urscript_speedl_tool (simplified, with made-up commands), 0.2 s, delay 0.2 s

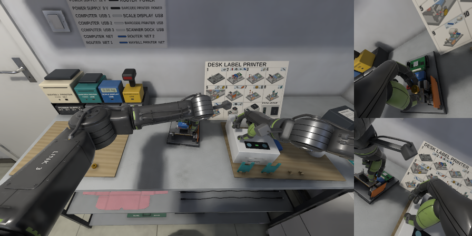R 228 408 357, -26 94 23, -8 -26 96, 29, tips 15 25 125, 23 69 125, 6 69 125, -10 40 66, -22 39 59. L 62 469 443, 1 100 2, 25 2 -97, 23, tips 15 -28 124, 24 -66 125, 6 -66 125, -9 -40 66, -21 -38 59. Base. Head 0 43. Camera 1380, 0 69 72, 100 0 0

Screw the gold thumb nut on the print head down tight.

right: speedl(in_tool([-0.002, 0.000, 0.000, 0.00, 0.00, 0.00]), a=5)
right: rq_move(177)
right: set_thumb([0.000, 0.000, 0.000])
right: set_index([0.000, 0.000, 0.000])
right: set_middle([0.000, 0.000, 0.000])
right: set_ring([0.000, 0.000, 0.000])
right: set_little([0.000, 0.000, 0.000])
left: speedl(in_tool([0.003, 0.002, -0.002, 0.03, 0.00, -0.42]), a=5)
left: rq_move(218)
left: set_thumb([0.000, -0.015, 0.000])
left: set_index([0.000, 0.015, 0.000])
left: set_middle([0.000, 0.010, 0.000])
left: set_ring([0.000, 0.000, 0.000])
left: set_little([0.000, 0.000, 0.000])
set_base([0.000, 0.000, 0.00])
set_head([0.00, 0.00])
